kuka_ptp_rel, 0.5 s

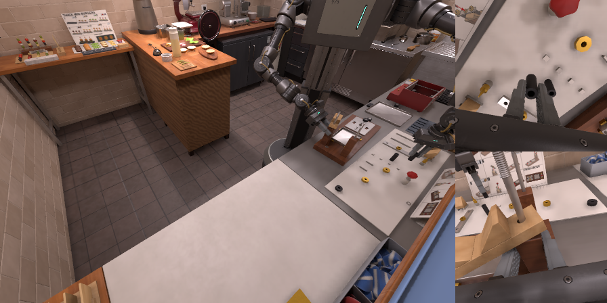R joints 40 16 -78 80 -7 -8 44, 548 99 978, 42 83 -37, 89 -45 0, 32. L joints 85 45 -125 70 -54 10 -63, 537 473 957, -3 -1 -100, -4 -100 1, 17. Torso joints 936. Base. Camera 1437 -86 1580, -65 -27 -71, -39 92 0

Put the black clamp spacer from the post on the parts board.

R: PTP_REL {A1 0.03, A2 -0.01, A3 0.00, A4 0.15, A5 -0.03, A6 -0.19, A7 0.02}
R: GRIP(22.1)
L: PTP_REL {A1 -4.51, A2 -1.48, A3 -0.23, A4 -7.15, A5 3.19, A6 2.45, A7 -3.35}
L: GRIP(0.4)
